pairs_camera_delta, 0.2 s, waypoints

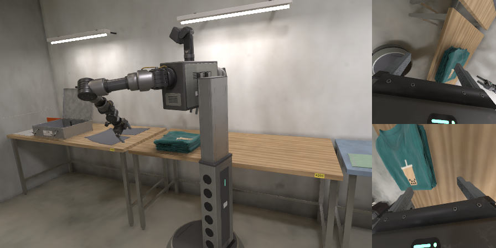R 71 -107 2157, -14 99 -4, 44 10 89, 110. L -426 75 1692, 26 63 73, 26 -77 58, 110. Base. Camera 646, -6 -97 -23

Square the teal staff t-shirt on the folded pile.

R: position x=+15 y=-10 z=-4 rotation rx=+1.2 ry=-0.8 rz=-3.6 | L: position x=+5 y=-10 z=-6 rotation rx=-1.6 ry=+3.5 rz=+0.9 | base forward=+0 left=+0 turn_left=+0.0
